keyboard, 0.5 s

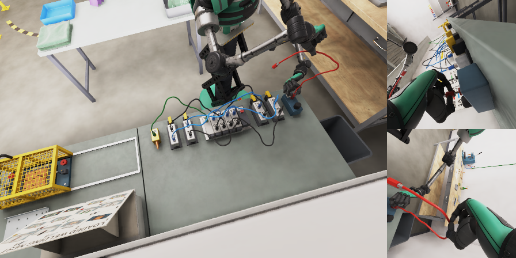R 442 568 618, 65 74 -20, 30 -1 95, 0, tips 17 38 108, 19 53 109, 7 46 62, -10 43 56, -22 42 51. L 489 903 643, 6 14 -99, 98 17 9, 1, tips 11 -35 105, 18 -58 109, 7 -45 62, -11 -43 56, -22 -41 51. Base. Camera 992, -8 89 45, 100 9 0

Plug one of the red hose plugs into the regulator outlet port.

L> f7 w1 x1
